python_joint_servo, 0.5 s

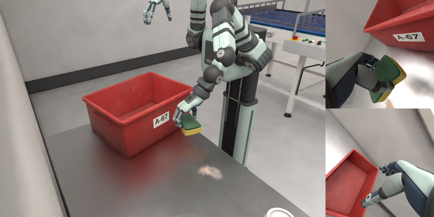R joints 167 -17 42 56 59 -64 -17, 466 33 469, 0 0 -100, 100 0 0, 81, tips 13 -10 103, 18 89 104, 3 89 105, -11 90 102. L joints 142 -12 -40 114 -49 2 -14, 512 277 144, 0 1 -100, -98 21 0, 49, tips 13 -7 104, 17 -69 105, 3 -67 105, -11 -65 103. Torso joints 755. Camera 979 896 651, -44 -74 -50, -85 53 -3
right.servo_j([2.922, -0.288, 0.734, 0.975, 1.038, -1.122, -0.295])
right.gripper.move(0.081)
right.move_thumb(0.013, -0.010, 0.103)
right.move_index(0.018, 0.089, 0.104)
right.move_middle(0.003, 0.089, 0.105)
right.move_ring(-0.011, 0.090, 0.102)
left.servo_j([2.487, -0.211, -0.700, 1.986, -0.849, 0.029, -0.240])
left.gripper.move(0.049)
left.move_thumb(0.013, -0.007, 0.104)
left.move_index(0.017, -0.069, 0.105)
left.move_middle(0.003, -0.067, 0.105)
left.move_ring(-0.011, -0.065, 0.103)
torso.move(0.755)

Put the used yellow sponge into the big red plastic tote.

right.servo_j([2.921, -0.292, 0.731, 0.970, 1.036, -1.125, -0.296])
left.servo_j([2.621, -0.244, -0.603, 1.775, -0.887, -0.230, -0.119])
left.gripper.move(0.034)
left.move_thumb(0.012, -0.013, 0.104)
left.move_index(0.017, -0.067, 0.105)
left.move_middle(0.003, -0.066, 0.104)
left.move_ring(-0.011, -0.063, 0.103)
